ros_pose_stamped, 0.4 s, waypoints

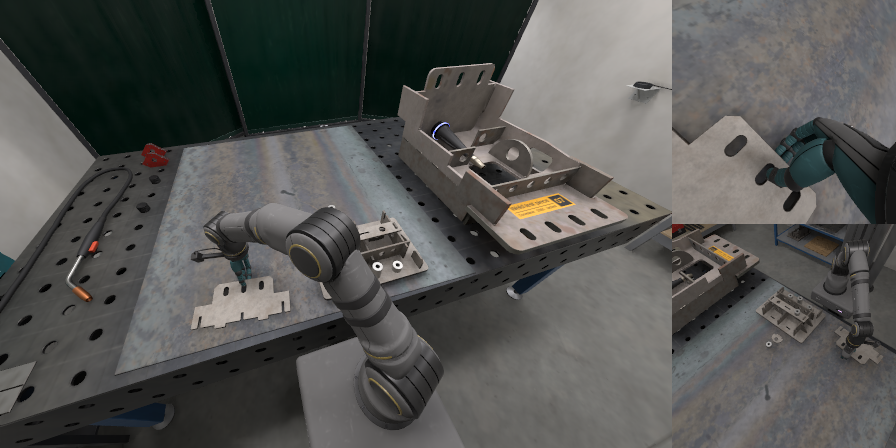R 418 296 25, -54 6 -84, 83 -9 -55, 18, tips 13 25 105, 18 56 105, 4 56 106. Base. Camera 16 136 628, 65 -21 -73, -30 -95 0
pose: {position: {x: 0.4180, y: 0.2956, z: 0.0247}, orientation: {x: -0.714, y: -0.639, z: 0.191, w: 0.213}}
gripper: {position: 0.0184}
thumb: {thumb_x: 0.0125, thumb_y: 0.0248, thumb_z: 0.1046}
index: {index_x: 0.0180, index_y: 0.0560, index_z: 0.1047}
middle: {middle_x: 0.0037, middle_y: 0.0557, middle_z: 0.1062}
base: {forward: 0.0000, left: 0.0000, turn_left: 0.000}

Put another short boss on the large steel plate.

pose: {position: {x: 0.4431, y: 0.2818, z: 0.0811}, orientation: {x: -0.772, y: -0.598, z: 0.134, w: 0.169}}
gripper: {position: 0.0412}
thumb: {thumb_x: 0.0125, thumb_y: 0.0102, thumb_z: 0.1047}
index: {index_x: 0.0180, index_y: 0.0679, index_z: 0.1050}
middle: {middle_x: 0.0035, middle_y: 0.0687, middle_z: 0.1055}
